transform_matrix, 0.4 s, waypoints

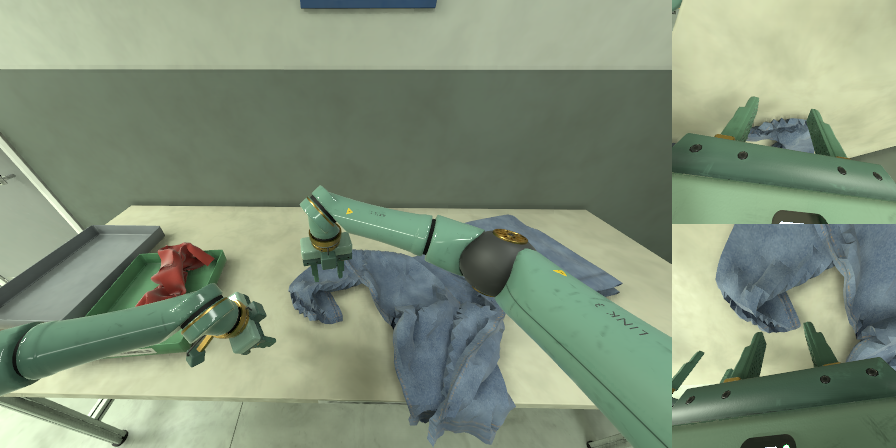R 529 20 944, 7 -2 -100, 17 -98 3, 50. L 431 174 865, 35 -21 -91, 82 55 19, 63. Base. Head 0 37. Camera 152 0 1392, 80 0 -60, 0 -100 0
right matrix: 0.982 0.174 0.068 0.529 0.176 -0.984 -0.020 0.020 0.063 0.032 -0.997 0.944; gripper: 0.050
left matrix: -0.459 0.816 0.352 0.431 0.809 0.547 -0.213 0.174 -0.366 0.187 -0.911 0.865; gripper: 0.063
base: 0.000 0.000 0.000
head: 0.001 0.649

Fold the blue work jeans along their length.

right matrix: 0.964 -0.264 -0.001 0.547 -0.264 -0.964 0.001 0.060 -0.001 -0.001 -1.000 0.905
left matrix: -0.421 0.829 0.368 0.415 0.831 0.515 -0.210 0.181 -0.363 0.218 -0.906 0.865; gripper: 0.057
head: 0.000 0.651
